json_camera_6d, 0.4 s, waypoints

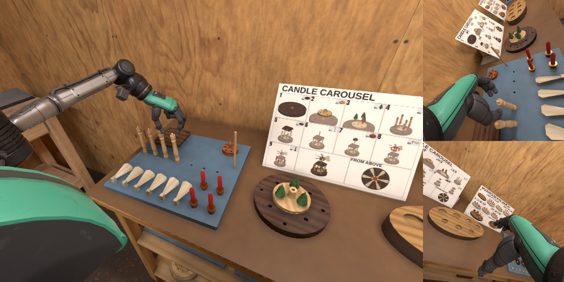R 547 156 41, 20 66 72, 56 -68 47, 96, tips 15 -12 123, 21 106 124, 4 106 125, -13 107 122, -28 104 102. L -140 -39 660, 5 81 59, -99 11 -6, 36, tips 15 -21 124, 24 -72 125, 7 -72 125, -10 -40 66, -21 -39 60. Base. Head 36 32. Camera 509, -5 -81 -58
{"right": {"position": [0.547, 0.156, 0.041], "rotation": [-0.806, -0.310, 0.505, 0.558, -0.683, 0.471], "gripper": 0.096, "thumb": [0.015, -0.012, 0.123], "index": [0.021, 0.106, 0.124], "middle": [0.004, 0.106, 0.125], "ring": [-0.013, 0.107, 0.122], "little": [-0.028, 0.104, 0.102]}, "left": {"position": [-0.140, -0.039, 0.660], "rotation": [0.113, 0.581, -0.806, -0.992, 0.106, -0.062], "gripper": 0.036, "thumb": [0.015, -0.021, 0.124], "index": [0.024, -0.072, 0.125], "middle": [0.007, -0.072, 0.125], "ring": [-0.010, -0.040, 0.066], "little": [-0.021, -0.039, 0.060]}, "base": [0.000, 0.000, 0.000], "head": [0.636, 0.557]}

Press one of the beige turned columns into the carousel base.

{"right": {"position": [0.547, 0.155, 0.041], "rotation": [-0.806, -0.310, 0.505, 0.558, -0.683, 0.471], "gripper": 0.096, "thumb": [0.015, -0.012, 0.123], "index": [0.021, 0.106, 0.124], "middle": [0.004, 0.106, 0.125], "ring": [-0.013, 0.107, 0.122], "little": [-0.028, 0.104, 0.102]}, "left": {"position": [-0.137, -0.022, 0.673], "rotation": [0.113, 0.581, -0.806, -0.992, 0.107, -0.062], "gripper": 0.026, "thumb": [0.015, -0.026, 0.123], "index": [0.024, -0.069, 0.125], "middle": [0.007, -0.069, 0.125], "ring": [-0.010, -0.040, 0.065], "little": [-0.021, -0.039, 0.059]}, "base": [0.000, 0.000, 0.000], "head": [0.636, 0.557]}
